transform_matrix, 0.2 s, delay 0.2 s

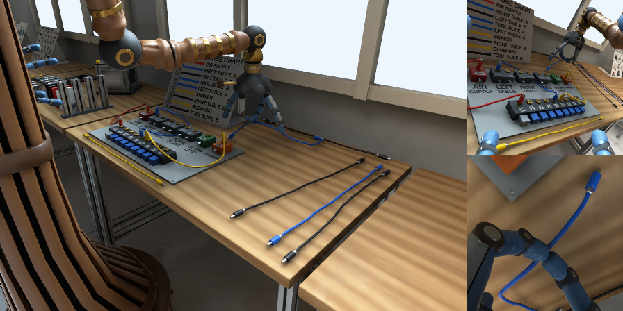R 597 -258 95, 0 0 -100, 99 12 0, 0, tips 0 -8 164, 121 0 174, 0 9 164, -121 0 174. L 123 297 244, 84 -55 1, -19 -26 95, 195, tips 0 110 179, 110 0 179, 0 -109 179, -109 0 179. Camera -220 -1006 505, 63 64 -44, 72 -70 0
right matrix: -0.124 0.992 0.000 0.597 0.992 0.124 -0.005 -0.258 -0.005 0.000 -1.000 0.095; gripper: 0.000; thumb: 0.000 -0.008 0.164; index: 0.121 0.000 0.174; middle: 0.000 0.009 0.164; ring: -0.121 0.000 0.174
left matrix: 0.513 -0.188 0.837 0.123 0.795 -0.263 -0.547 0.297 0.323 0.946 0.015 0.244; gripper: 0.195; thumb: 0.000 0.110 0.179; index: 0.110 0.000 0.179; middle: 0.000 -0.109 0.179; ring: -0.109 0.000 0.179

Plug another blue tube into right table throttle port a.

right matrix: -0.124 0.992 0.000 0.597 0.992 0.124 -0.004 -0.258 -0.004 0.000 -1.000 0.099; gripper: 0.001; thumb: 0.000 -0.004 0.161; index: 0.121 0.000 0.175; middle: 0.000 0.002 0.159
left matrix: 0.514 -0.189 0.837 0.123 0.795 -0.262 -0.547 0.297 0.323 0.946 0.015 0.244; middle: 0.000 -0.110 0.179; ring: -0.110 0.000 0.179
